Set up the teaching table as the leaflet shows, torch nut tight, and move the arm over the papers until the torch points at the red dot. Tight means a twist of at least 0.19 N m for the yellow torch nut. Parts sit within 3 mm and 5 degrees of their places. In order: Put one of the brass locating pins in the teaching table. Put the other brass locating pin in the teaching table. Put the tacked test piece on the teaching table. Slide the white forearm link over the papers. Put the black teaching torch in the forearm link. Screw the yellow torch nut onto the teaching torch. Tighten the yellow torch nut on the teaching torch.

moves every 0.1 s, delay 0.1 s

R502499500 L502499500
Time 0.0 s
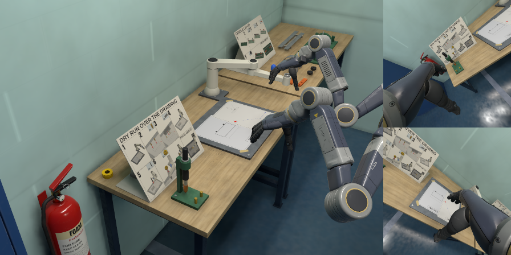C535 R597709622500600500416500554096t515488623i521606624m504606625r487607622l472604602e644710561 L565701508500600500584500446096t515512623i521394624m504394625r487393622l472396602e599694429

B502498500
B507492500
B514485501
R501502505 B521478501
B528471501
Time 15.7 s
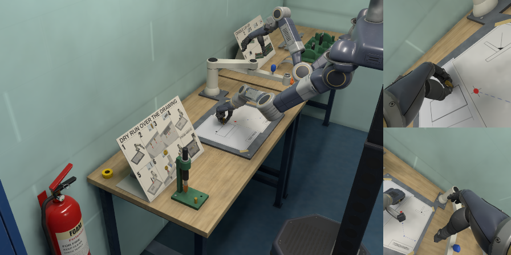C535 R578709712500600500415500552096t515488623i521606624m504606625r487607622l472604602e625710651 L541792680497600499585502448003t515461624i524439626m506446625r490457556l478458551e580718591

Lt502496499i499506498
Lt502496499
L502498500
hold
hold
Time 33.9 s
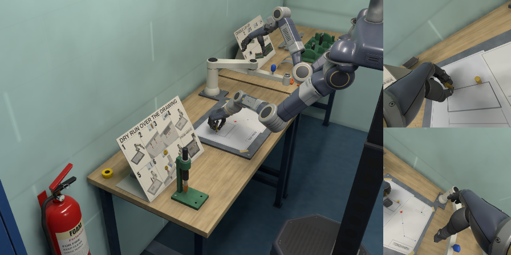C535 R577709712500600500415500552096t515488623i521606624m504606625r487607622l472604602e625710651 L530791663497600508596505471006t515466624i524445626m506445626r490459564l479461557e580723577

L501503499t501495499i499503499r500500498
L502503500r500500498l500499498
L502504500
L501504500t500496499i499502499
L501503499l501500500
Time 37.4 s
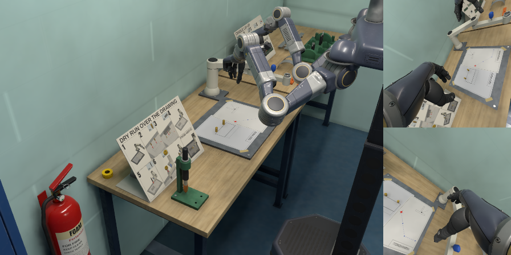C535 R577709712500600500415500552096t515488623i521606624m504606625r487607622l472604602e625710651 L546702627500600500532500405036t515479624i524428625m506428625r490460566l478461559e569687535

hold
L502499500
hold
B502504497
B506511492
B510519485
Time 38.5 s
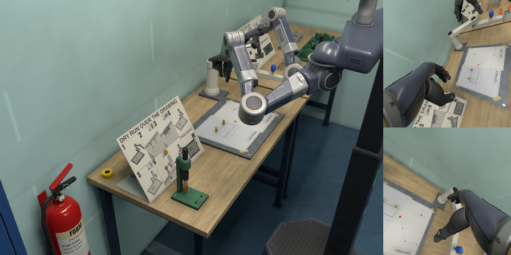C535 R571709711500600500420500560096t515488623i521606624m504606625r487607622l472604602e613710647 L532702629500600500524500403036t515479624i524428625m506428625r490460566l478461559e547687536

B530554459
B532557456
B533559455
B533560454
B533560454
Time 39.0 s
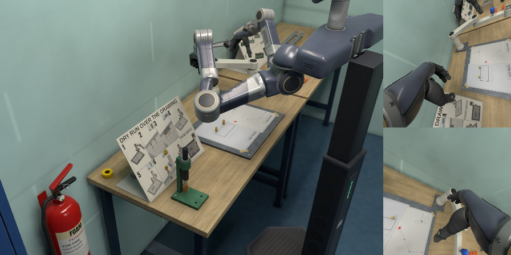C535 R557709711500600500431500573096t515488623i521606624m504606625r487607622l472604602e585710640 L505702637500600500506500400036t515479624i524428625m506428625r490460566l478461559e499687544

B533559455
B531557457
B529553459
B527549462
B524544466
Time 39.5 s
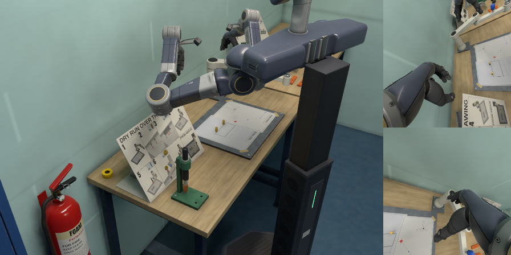C535 R545709713501600500444500583096t515488623i521606624m504606625r487607622l472604602e562710638 L481702648500600500490500401036t515479624i524428625m506428625r490460566l478461559e461687558

B521539471
B517532476
B513525481
B509518487
B505510493
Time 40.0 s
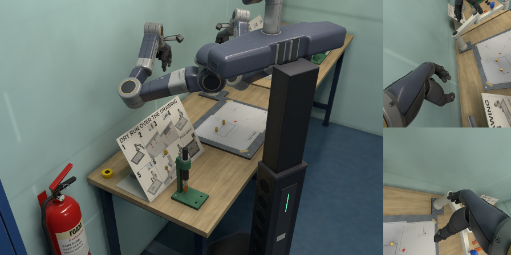C535 R538709715501600500452500588096t515488623i521606624m504606625r487607622l472604602e550710639 L468702657500600500481500402036t515479624i524428625m506428625r490460566l478461559e444687566

hold
hold
L501503498499503501500
L497508496498507502500
L492514493497511502500
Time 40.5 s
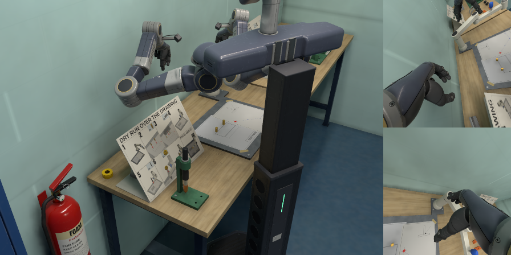C535 R538709715500600500453500588096t515488623i521606624m504606625r487607622l472604602e548710639 L468702658499600499478499402036t515479624i524428625m506428625r490460566l478461559e441687567

L489519491496514503500
L490521489496517504500
L492521489495518505500
L492521489495517505500
L492521489495517505500e500500499
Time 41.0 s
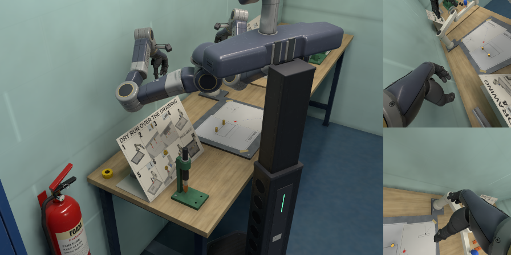C535 R537709715500600500453500588096t515488623i521606624m504606625r487607622l472604602e548710639 L461714652490599492450489414036t515479624i524428625m506428625r490460566l478461559e442691565

L491521489495518505500
L490521489495518505500
L491522489495518504500
L491521489495517504500
L491521489495517505500
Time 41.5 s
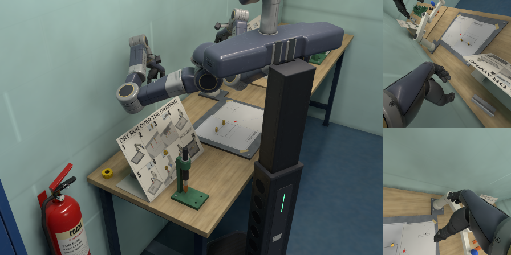C535 R537709715500600500453500588096t515488623i521606624m504606625r487607622l472604602e548710639 L455724647480597489428478434036t515479624i524428625m506428625r490460566l478461559e442692565

L491521489495518505500
L491521489495518505500
L491521489495518505500e499497502
L491521489496517505500
L490521488496517504500
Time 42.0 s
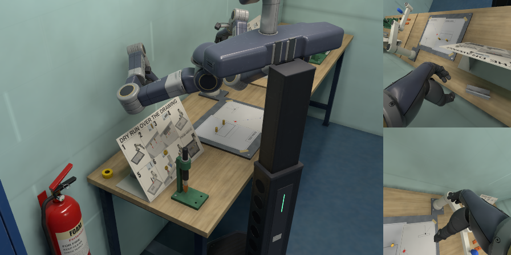C535 R538709715500600500453500588096t515488623i521606624m504606625r487607622l472604602e548710639 L449736641468594489413466464036t515479624i524428625m506428625r490460566l478461559e443693566

L491522488495518504500
L491522488495518505500
L491522489495517505500
L491522488495517505500
L491523488495518505500
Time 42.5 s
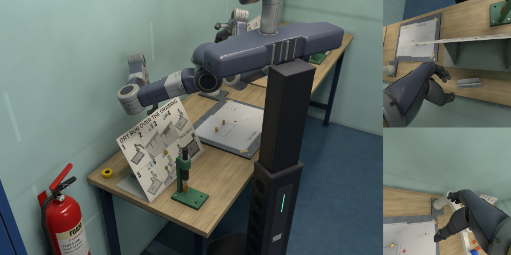C535 R537709715500600500453500588096t515488623i521606624m504606625r487607622l472604602e548710639 L442749635457590493410457496036t515479624i524428625m506428625r490460566l478461559e443694566

L490524488495518505500e500500502
L490527488495517504500e500500502
L491530489496516504500
L494537491497513503500
L496541494498509503500
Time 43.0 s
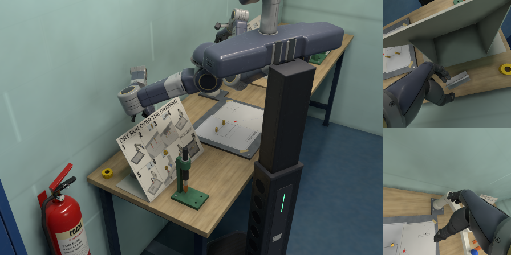C535 R537709715500600500453500588096t515488623i521606624m504606625r487607622l472604602e548710639 L436764630449586501418451529036t515479624i524428625m506428625r490460566l478461559e444695566

L499535497
L501523499
L502510499500500500500
hold
hold
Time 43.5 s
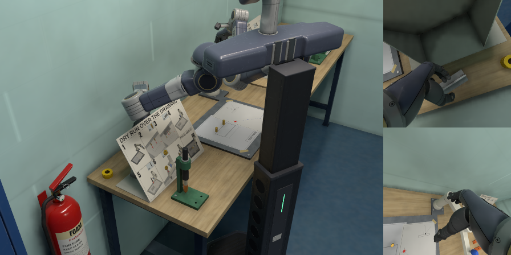C535 R537709715500600500453500588096t515488623i521606624m504606625r487607622l472604602e548710639 L434779628447585504422449537036t515479624i524428625m506428625r490460566l478461559e446702567

L501499500500500500500
L501499500
L501503500
L501510499
L501518499
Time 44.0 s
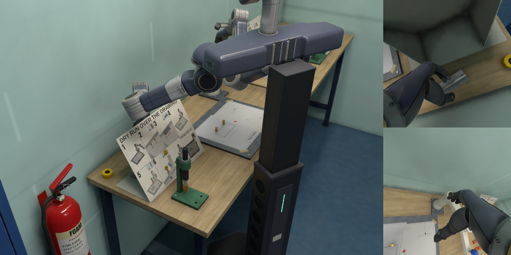C535 R537709715500600500453500588096t515488623i521606624m504606625r487607622l472604602e548710639 L434781628447585504422449537036t515479624i524428625m506428625r490460566l478461559e446702567

L500524499499500501500e504507510
L501524500
L502519500500500500500
L501511499
L501504499
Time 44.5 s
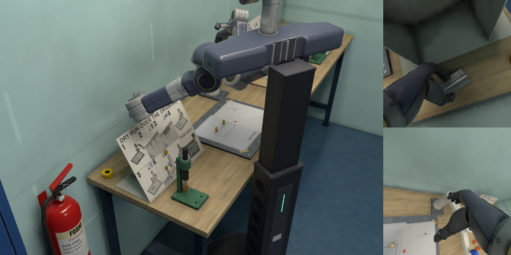C535 R537709716500600500453500588096t515488623i521606624m504606625r487607622l472604602e548710639 L434792628446584503422449537036t515479624i524428625m506428625r490460566l478461559e449706571

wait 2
Lm500498500
hold
Lt500495500i500504500m500503500
Lt500494500i500505500m500504501
Li500505500
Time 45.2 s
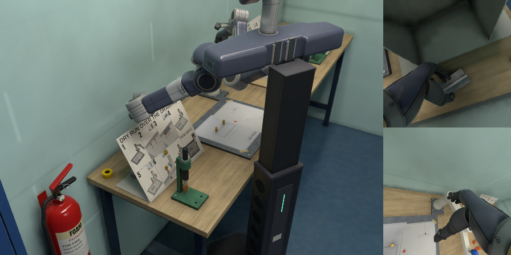C535 R537709715500600500453500588096t515488623i521606624m504606625r487607622l472604602e548710639 L434793628447584503422449537032t515477625i524430625m506430625r490460566l478461559e449707571

Lt500495500i500505500m500505500
Lt500495500i500505500m500506500
Li500505500m500506500
Lt500496500i500506500m500505500
Lt500495500i500505500m500506500
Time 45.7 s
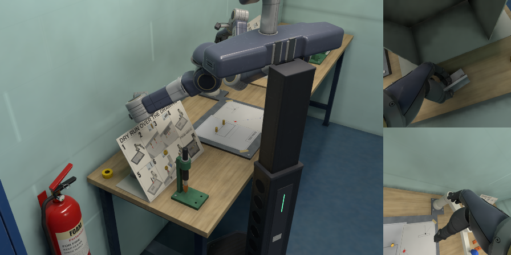C535 R537709715500600500453500588096t515488623i521606624m504606625r487607622l472604602e548710639 L434793628446584503422449537017t515470625i524437626m506437626r490460566l478461559e449707571

Li500506500m500506500
Lt500495500i500506500m500506500
Lt500499499i500501499m500502499
Lt501492497i499504498m500504497r500500499l501500499
Lt502484494i498506497m499508495r500500497l501500497
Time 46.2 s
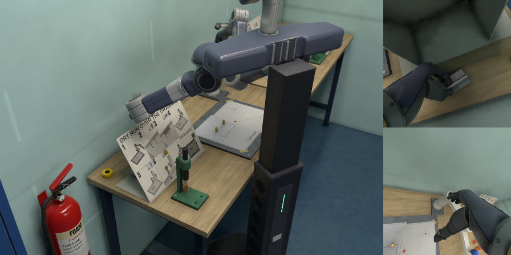C535 R538709715500600500453500588096t515488623i521606624m504606625r487607622l472604602e548710639 L434793628447584503422450537009t515466625i524443626m506442627r490460566l478461559e449707571

Lt502479493i498509497m499511495
L501498500t502481493r500500497
L501494500t502483494i499509497r500500497l501500498
L501488500l501499498
L501478500m499510495r500500497l500499498
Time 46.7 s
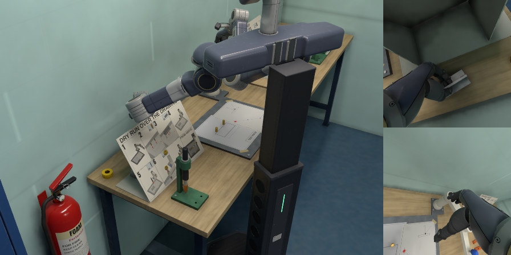C535 R538709715500600500453500588096t515488623i521606624m504606625r487607622l472604602e548710639 L434792628447585503422450537003t515461623i523444625m506443625r491460562l479461556e449706571

L501471500i498509496r500500497l500500498
L502471499
L503478499t502486495r499499498l500499498
L502488499
hold
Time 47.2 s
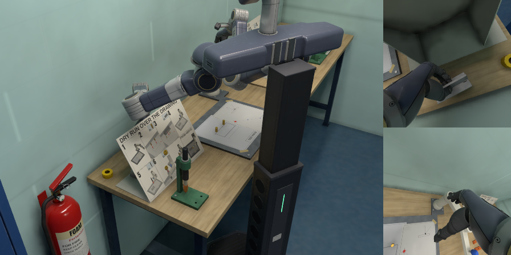C535 R537709715500600500453500588096t515488623i521606624m504606625r487607622l472604602e548710639 L434780628447584503422449537001t515461623i523444625m505444625r491460558l479460553e446702568

Lr500499499l500499499
hold
hold
Lr500499499l500500499
L502492499t502487495m500509495
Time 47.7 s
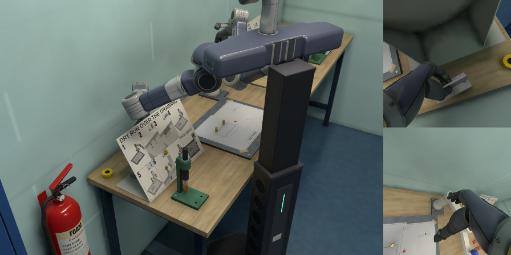C535 R537709715500600500453500588096t515488623i521606624m504606625r487607622l472604602e548710639 L434780628447584503422450537001t515460623i523444625m505444625r490459557l478458552e446702568

L502483499e496491501
L502471500t501488495i498508497r500498499e494486499
L503459500500499500500e492482498
L503451500500498500500t501489496m500508496e492480497
L504446500500498500500i499508497e492477498
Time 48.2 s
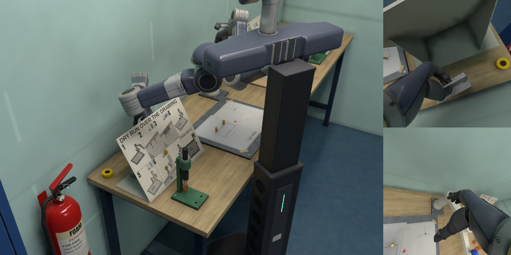C535 R537709715500600500453500588096t515488623i521606624m504606625r487607622l472604602e548710639 L434766628447585503422450537001t515461623i523444625m506444625r490457556l478459551e444696566

L505445500500497500500e493477499
L506445501501496499500e494478501
L506445502501494499500e493469503
L508445502501492499500e493460504
L510445503501491498500e495453503
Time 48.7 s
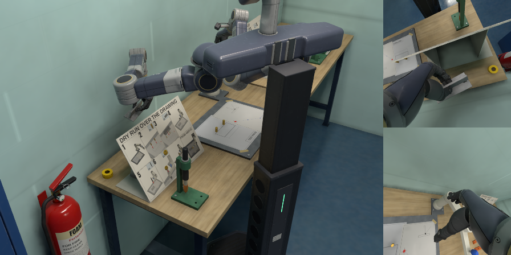C535 R537709715500600500453500588096t515488623i521606624m504606625r487607622l472604602e548710639 L436737629448585499418450529002t515461623i523445625m506444625r490456555l478459551e440683565

Re500498500 L513446503501488497500e498451504
L515449504501485497500e501460504
L517455505502483496500e502471503
L518463505502483496500e502479502
L517471505502482496500e502485502
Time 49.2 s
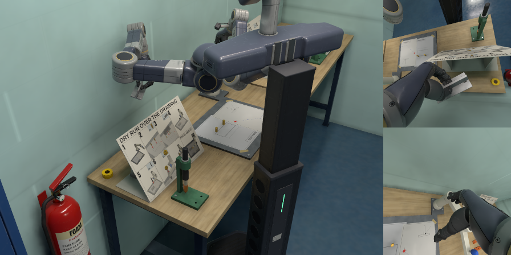C535 R538708715500600500453500588096t515488623i521606624m504606625r487607622l472604602e548710639 L443711631455589489411455506002t515461623i523445625m506444625r490456555l478459551e439661566

L517479505502482496500
L517483505503482496500
L518488505503482496500
L518492504502482496500
L518495504502482496500e500499496
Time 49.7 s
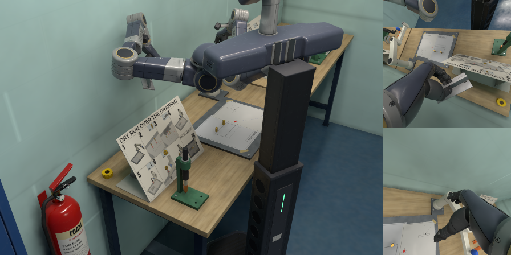C535 R537709715500600500453500588096t515488623i521606624m504606625r487607622l472604602e548710639 L452702633468592480411463473002t514461623i523445625m506444625r490456555l478459551e440657565

L518496504503482496500e500499495
L518497504503482496500e500501494
L518498504502482496500e500502494
L517498504502482496500e500503494
L517498505503483496500e500502493
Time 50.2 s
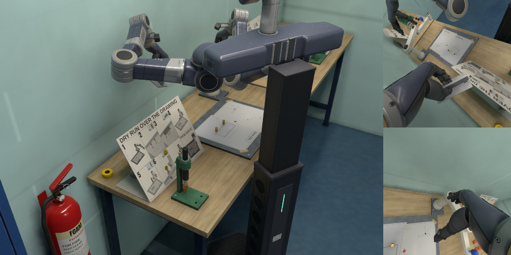C535 R537709715500600500453500588096t515488623i521606624m504606625r487607622l472604602e548710639 L462702635483595475423471443001t514461623i523445625m506444625r490456555l478459551e440657561

L518498504503483496500e501499492
L518498504502482496500
L518497503502482496500
L517497504503482496500t502487495m499508496
L517498504503482496500
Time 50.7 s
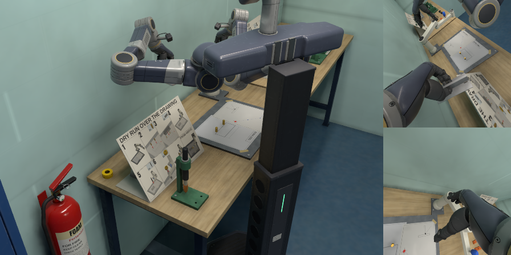C535 R537709715500600500453500588096t515488623i521606624m504606625r487607622l472604602e548710639 L471702638499597476444479420001t514461623i523445625m506445625r490456555l478459551e440657556

L517498503502482496500e502495492
L517497503502483496500e503491493
L517498503502483496500
L515498502502486497500
L511498502502490498500e500502498
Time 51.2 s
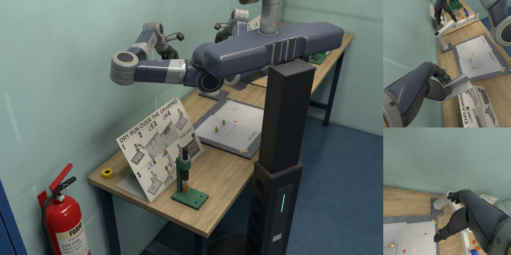C535 R537709715500600500453500588096t515488623i521606624m504606625r487607622l472604602e548710639 L480702640513597481472486405001t515461623i523445625m506445625r490456555l478459551e442655551

L506498501501494499500e499505500
L503498500e499503501
Le499501501
hold
hold
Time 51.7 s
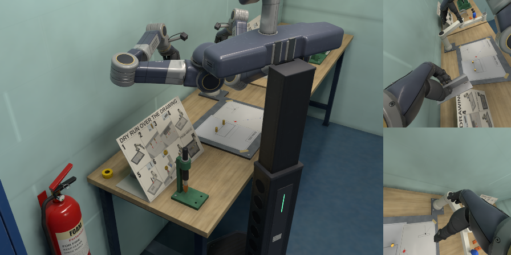C535 R537709715500600500453500588096t515488623i521606624m504606625r487607622l472604602e548710639 L482702641516597484479487403001t514461623i523445625m506445625r490456555l478459551e442656550

Le498506502
Le496516504
Le496520506
Le497516505
hold
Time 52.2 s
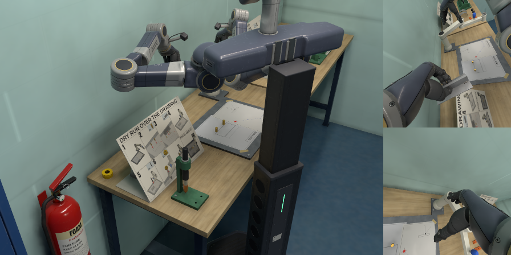C535 R537709715500600500453500588096t515488623i521606624m504606625r487607622l472604602e548710639 L482702641516597484478487403001t514461623i523445625m506445625r490456555l478459551e441661551

hold
hold
hold
B497496504
B491488512
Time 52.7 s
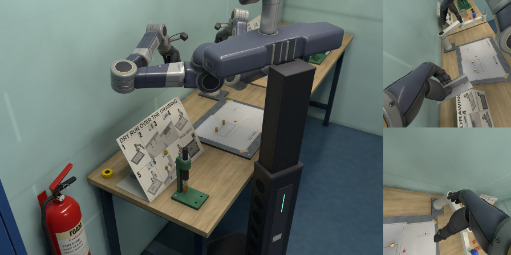C535 R537709715500600500453500588096t515488623i521606624m504606625r487607622l472604602e548710639 L482702640516597484478487403001t515461623i523445625m506445625r490456555l478459551e440663552

B485479520
B480471528
B475464534
B470458540
B467453545
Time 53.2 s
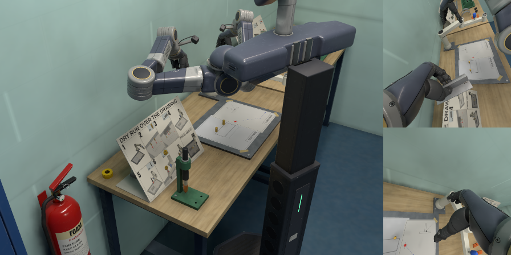C535 R542709710500600500445500583096t515488623i521606624m504606625r487607622l472604602e558710635 L493702630518597485488487402001t514461623i523445625m506445625r490456555l478459551e457663540

B465448549
B463445552
B462444554
B463444554
B463445552
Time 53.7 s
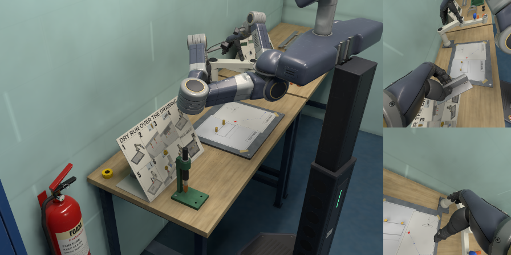C535 R551709700500600500429500571096t515488623i521606624m504606625r487607622l472604602e580710630 L519702612520597489507487401001t514461623i523445625m506445625r490456555l478459551e500663517

B464447550
B467451547
B471456542
B474462536
B478469530
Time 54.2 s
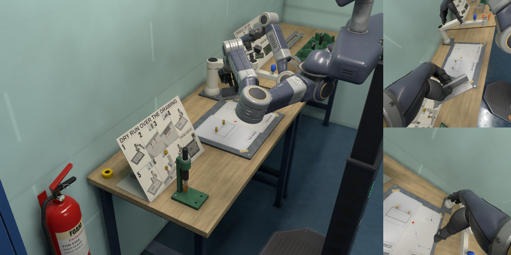C535 R561709693500600500418500557096t515488623i521606624m504606625r487607622l472604602e603710629 L545702601521597493525487404001t515461623i523445625m506445625r490456555l478459551e544663504

B483477523
B489485515
hold
hold
hold
